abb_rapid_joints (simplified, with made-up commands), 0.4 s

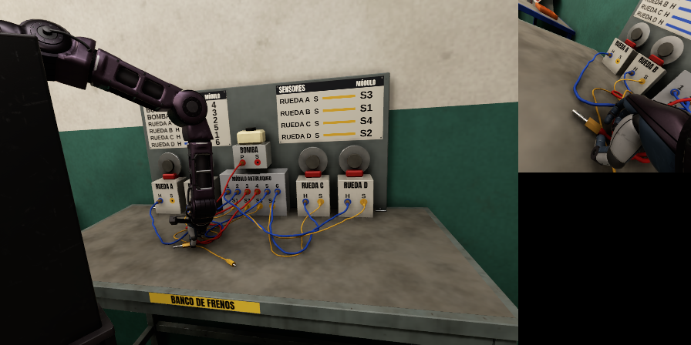R joints 149 115 117 75 -81 -53 -173, 94 -444 9, 20 10 -98, 88 -46 13, 11, tips 14 23 90, 14 56 92, 5 36 62, -8 34 56, -18 33 50. Torso joints 937. Base. Camera -701 -34 423, 72 -66 -22, -68 -73 -7
MoveAbsJ [148.5,115.2,116.8,74.6,-81.0,-53.1,-172.6], v10, fine, tool0;
g_MoveTo 10.9;
Set_thumb [14.4,22.7,90.3];
Set_index [14.4,56.0,91.5];
Set_middle [5.4,36.3,62.1];
Set_ring [-8.1,33.8,55.9];
Set_little [-18.1,33.2,50.5];
Set_torso [937.0];
Set_base [0.0,0.0,0.0];

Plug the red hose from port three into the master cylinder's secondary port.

MoveAbsJ [149.2,116.4,116.9,73.0,-80.8,-52.8,-171.5], v20, fine, tool0;
g_MoveTo 11.1;
Set_thumb [14.4,23.3,90.2];
Set_index [14.4,56.5,91.5];
Set_middle [5.4,36.3,63.1];
Set_ring [-8.1,33.1,55.4];
Set_little [-18.0,32.7,50.1];
